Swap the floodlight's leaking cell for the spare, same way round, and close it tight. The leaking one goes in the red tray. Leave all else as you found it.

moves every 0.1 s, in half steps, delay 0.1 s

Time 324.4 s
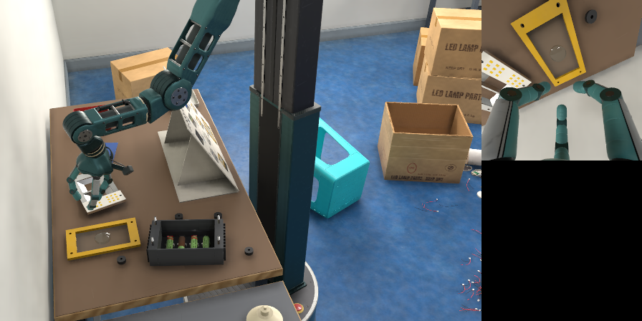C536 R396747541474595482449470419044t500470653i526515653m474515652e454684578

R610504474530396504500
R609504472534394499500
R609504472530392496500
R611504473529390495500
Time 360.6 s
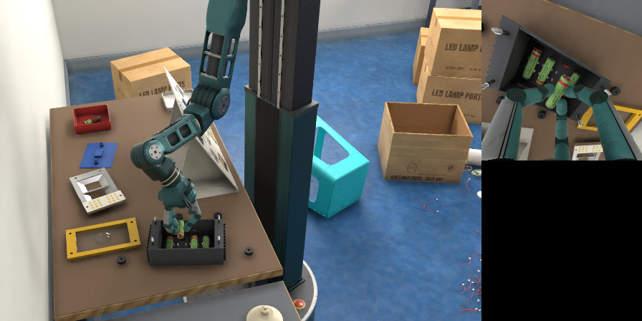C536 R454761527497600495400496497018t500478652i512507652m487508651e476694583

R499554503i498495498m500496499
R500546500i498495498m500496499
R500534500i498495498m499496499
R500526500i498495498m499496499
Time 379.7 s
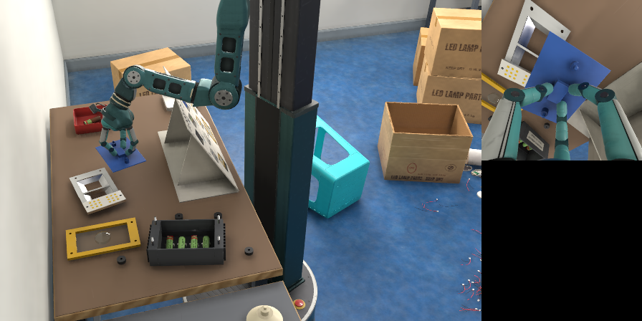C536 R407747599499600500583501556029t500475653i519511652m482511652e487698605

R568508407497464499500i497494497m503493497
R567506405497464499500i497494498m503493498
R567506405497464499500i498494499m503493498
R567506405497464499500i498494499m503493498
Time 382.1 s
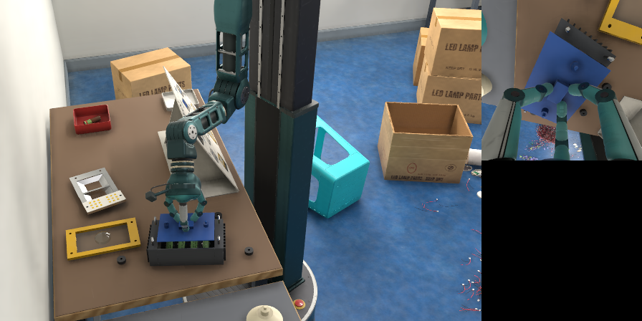C536 R460755527501600498497502600029t500475652i519511652m482511651e491698604

R498526501i498493498m503493498
R499512498i498493498m503493498
Ri498494498m503493498
R500500500i498494498m503493498
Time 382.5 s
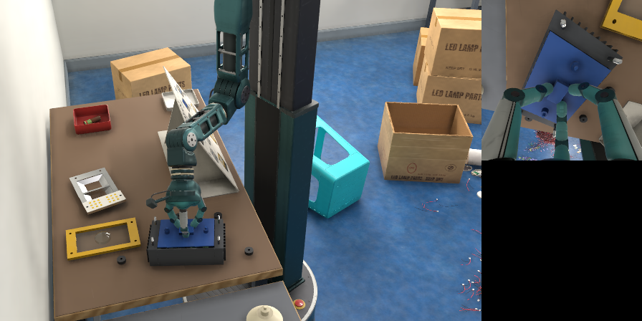C536 R460761528501600498497502600029t500475652i519511651m481511652e491698605

Ri498494498m503493498
Ri498494498m503493498
Ri498494498m503493498
Ri498494498m503493498
R500502500i498494498m503493498
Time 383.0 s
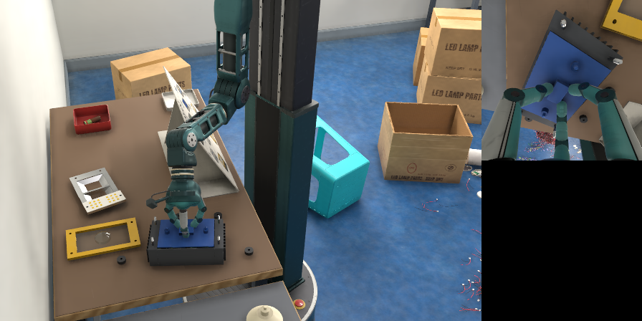C536 R460761528501600498497502600029t500475652i519511651m481511652e491698605

R500506500i498494498m503493497
R500506500i498494498m503493497
R500506500i498494499m503493498
Ri498494498m502493498
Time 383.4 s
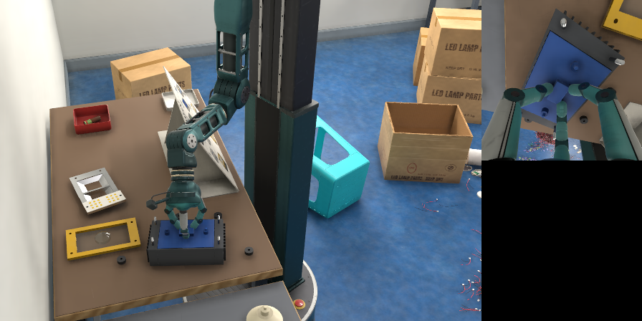C536 R460762528501600498497502600029t500475652i519511651m482511651e491698604

Ri498494498m503493498
Ri498494498m503493498
Ri498494498m503493498
R500502500i498494499m503493498
R500512500i498494499m503493498
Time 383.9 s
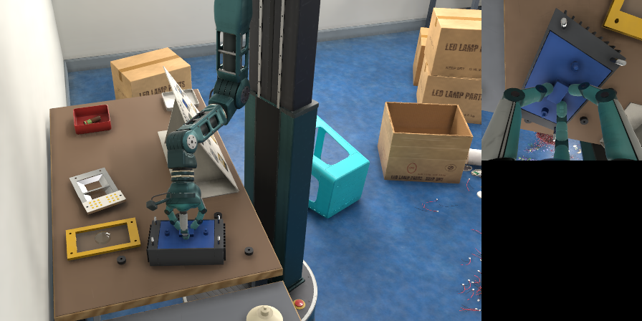C536 R460762528501600498497502600029t500475652i519511651m482511651e491698604

R500524500i498494499m503493498
R500532500i498494498m503493498
R500530500i498494498m503493498
R500524500i498494498m503493498
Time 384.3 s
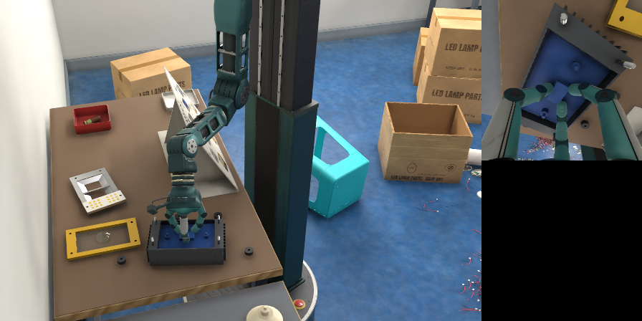C536 R460767528501600498497502600029t500475652i519511652m482511651e490698604

R500516500i498494498m503493498
R498508501i498494498m503493498
Ri498494498m503493498
Ri498494498m503493498
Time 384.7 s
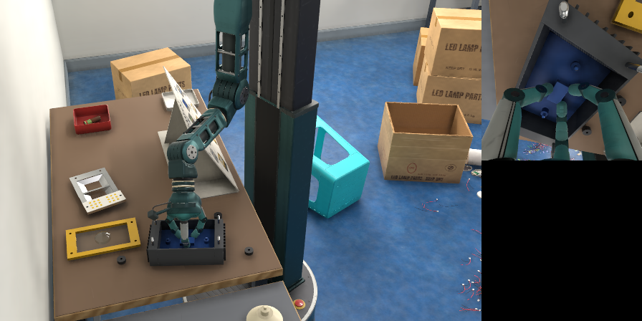C536 R460770528501600498496502600029t500475652i519511651m481511652e490698603

Ri498494499m503493498
Rt500508497i499495499m502495498
Rt500503499i499498499m501498499
Rt500499500i501500500m499500500
Rt500499500i501501500m499501500
Rt500499500i502501500m498501500
Rt500498500i503501500m498501500
Rt500496500i504502500m496502500
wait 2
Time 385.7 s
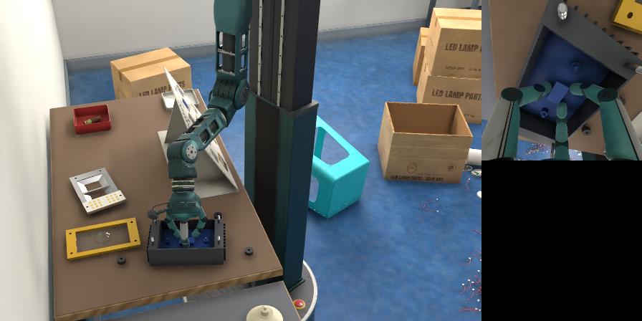C536 R460770528501600498497502600036t500471653i522513651m479512652e490698603

hold
R500496500
R500480500t500501500
R500460500i501501501m498501501
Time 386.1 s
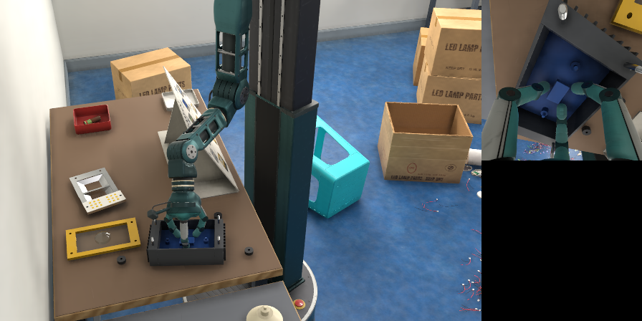C536 R460770528501600498497502600040t500469653i524514651m476514652e490698603

R500448500i502501501
R501444502502500499500
R497442499m499501500
R486442498501494502500i501501500
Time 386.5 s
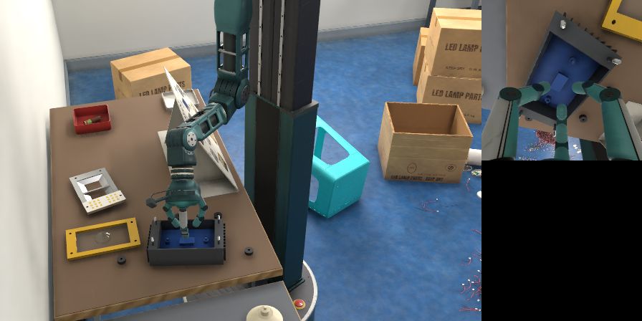C536 R460759528501600498496502600042t500470653i525514652m475515653e491698605

R448458490501478502500
R405478483503460501500
R375492479502450499500
R368500478502444499500
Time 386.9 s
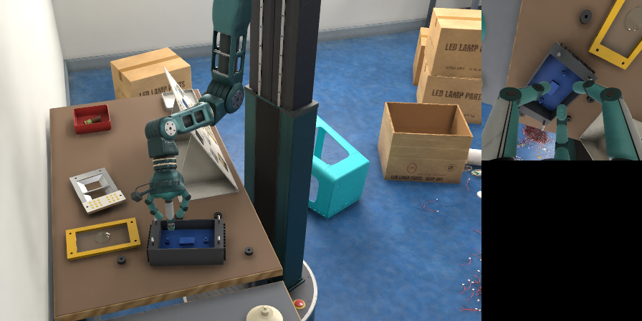C536 R446751526500600499477501597043t500470653i526515652m474515652e485698597

R372502478503432501500
R382500480501420502500
R413498486501408502500
R446498491501396502500
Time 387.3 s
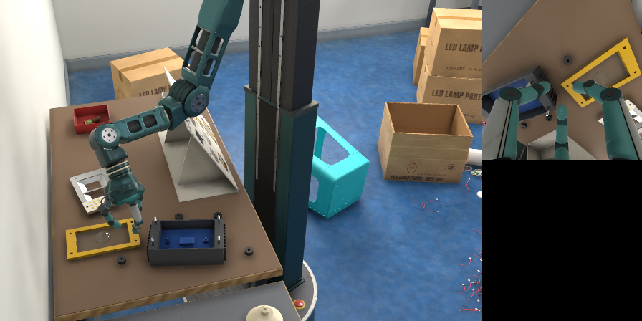C536 R421752522500600500432500573043t500470653i526515652m474515652e462689579

R476500495501388502500
R493500499499386503500
R502500499497386503500
R502500499497388503500
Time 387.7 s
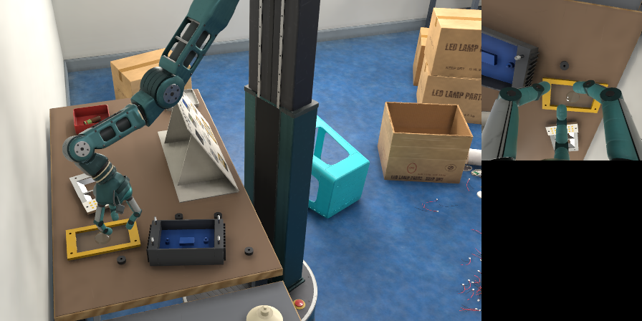C536 R416752521498600499400498502043t500470653i526515652m474515652e446674565

R502498499502388504500
R502498499503388503500
R502500499503388503500
R502500499503386503500
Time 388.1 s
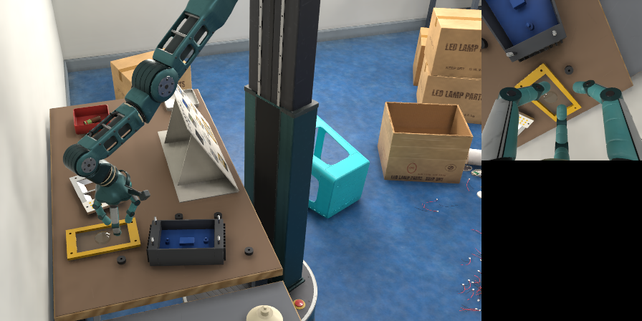C536 R416751521498600497430497429043t500470653i526515652m474515652e444664554

R502500499503386503500
R502500499504388500500
R502502499504388500500
R501502502504388500500
